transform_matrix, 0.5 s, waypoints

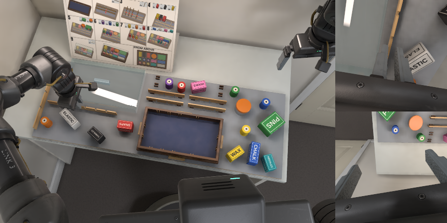R 514 -346 332, 0 0 -100, 0 100 0, 110. L 557 361 68, -1 0 -100, -97 26 1, 12. Base. Camera 103 57 1113, 35 -2 -93, -8 -100 -1
right matrix: -1.000 0.001 -0.001 0.514 0.001 1.000 0.000 -0.346 0.001 0.000 -1.000 0.332; gripper: 0.110
left matrix: -0.260 -0.966 -0.009 0.557 -0.966 0.260 -0.002 0.361 0.004 0.008 -1.000 0.068; gripper: 0.012
base: 0.000 0.000 0.000

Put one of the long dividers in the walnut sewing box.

right matrix: -1.000 0.000 -0.001 0.514 0.000 1.000 0.001 -0.346 0.001 0.001 -1.000 0.332
left matrix: -0.260 -0.966 0.000 0.558 -0.966 0.260 -0.002 0.362 0.002 0.000 -1.000 0.035
